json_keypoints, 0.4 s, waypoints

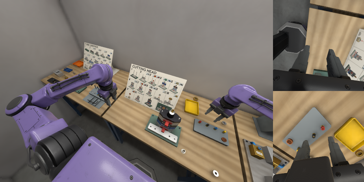R 573 -233 141, -1 0 -100, 54 84 0, 46. L 336 334 200, 0 0 -100, 100 0 0, 42. Base. Camera 120 38 651, 59 33 -73, 49 -87 0
{"right": {"points": [574.3, -232.9, 261.4, 555.4, -260.4, 141.5, 591.0, -205.0, 141.3]}, "left": {"points": [335.5, 334.1, 320.4, 366.5, 334.2, 200.4, 304.6, 334.0, 200.4]}, "base": [0.0, 0.0, 0.000]}

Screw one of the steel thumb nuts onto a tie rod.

{"right": {"points": [655.6, -362.9, 182.2, 651.4, -395.6, 62.3, 661.0, -330.5, 62.2]}, "left": {"points": [335.4, 334.6, 320.3, 366.3, 334.6, 200.3, 304.5, 334.5, 200.3]}}
